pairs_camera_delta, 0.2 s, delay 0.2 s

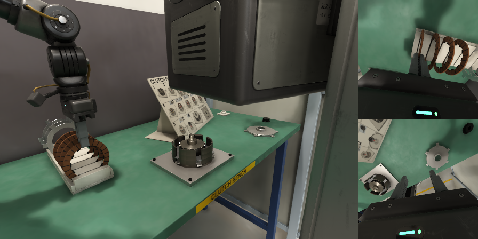R 261 -163 798, 4 96 29, 90 -16 40, 58. L -260 61 521, 4 96 29, -69 -19 70, 3. Base. Camera 328, -4 -96 -29

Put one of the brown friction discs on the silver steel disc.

R: position x=+0 y=+0 z=+0 | L: position x=+2 y=-41 z=-12 rotation rx=-2.1 ry=+0.4 rz=-2.8 grip=-3 | base forward=+0 left=+0 turn_left=+0.0
